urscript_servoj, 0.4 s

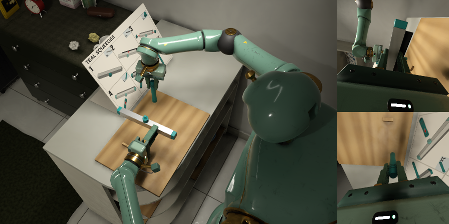R joints 92 33 -88 70 -128 105 -101, 600 -243 121, 0 0 -100, 97 25 0, 20. L joints 43 25 -51 90 140 -53 20, 473 -46 144, 1 -100 0, 0 0 -100, 25. Torso joints 299. Base. Camera 131 428 1090, 29 -49 -82, -88 -48 -2
servoj([1.6129, 0.5813, -1.5364, 1.2137, -2.2310, 1.8313, -1.7711]) # right
rq_move(208) # right
servoj([0.7446, 0.4335, -0.8885, 1.5679, 2.4410, -0.9163, 0.3546]) # left
rq_move(197) # left
set_torso([0.299])
set_base([0.000, 0.000, 0.0000])

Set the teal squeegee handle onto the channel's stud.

servoj([1.7022, 0.5825, -1.5543, 1.2503, -2.2092, 1.9083, -1.8174]) # right
rq_move(255) # right
servoj([0.7431, 0.4336, -0.8870, 1.5691, 2.4416, -0.9167, 0.3517]) # left
rq_move(255) # left
set_base([0.000, 0.000, -0.0001])
